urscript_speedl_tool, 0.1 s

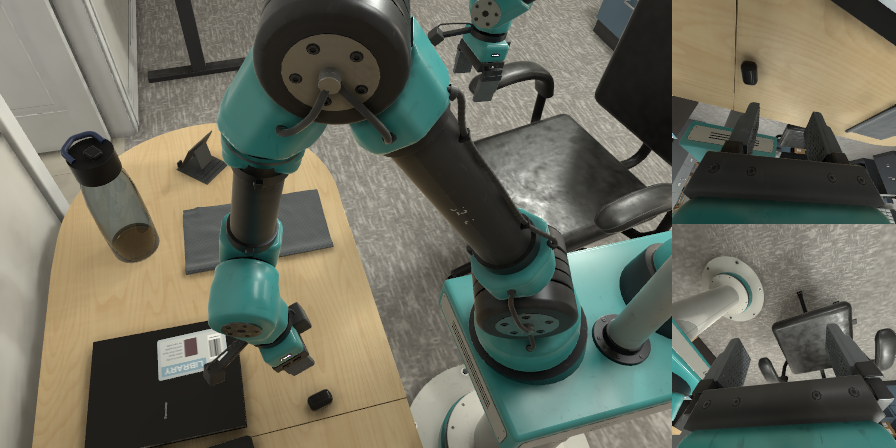R 282 653 895, -8 100 -6, -24 4 97, 94. L -67 749 351, 25 96 12, -43 0 90, 56. Camera 862, 0 78 62, 100 0 0

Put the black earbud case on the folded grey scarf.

speedl(in_tool([-0.090, 0.013, -0.034, -0.11, -0.01, -0.01]), a=5) # right
rq_move(1) # right
speedl(in_tool([-0.013, -0.157, 0.042, -0.02, -0.13, -0.09]), a=5) # left
rq_move(102) # left
